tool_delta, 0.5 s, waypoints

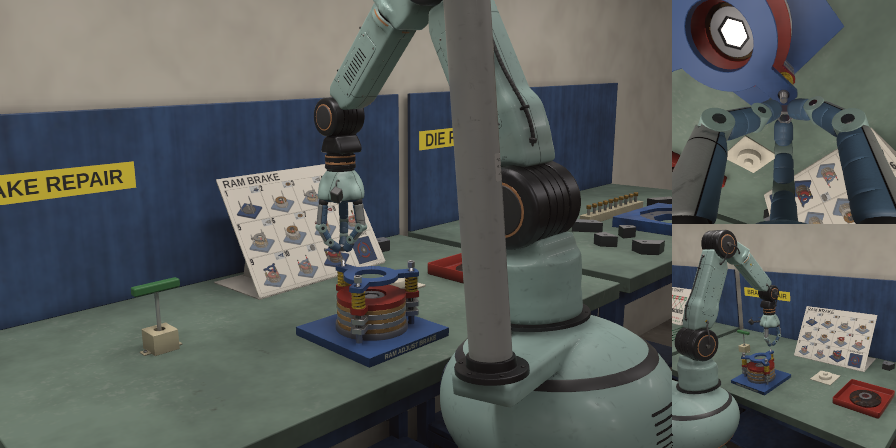R 4 322 1284, 0 100 0, -81 0 58, 8, tips 0 -11 146, 11 6 146, -11 6 146. Base. Camera 491, -1 21 98, 100 3 0

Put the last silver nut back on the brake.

R502498518500500500492t500509495i489492493m513493492 B500500500
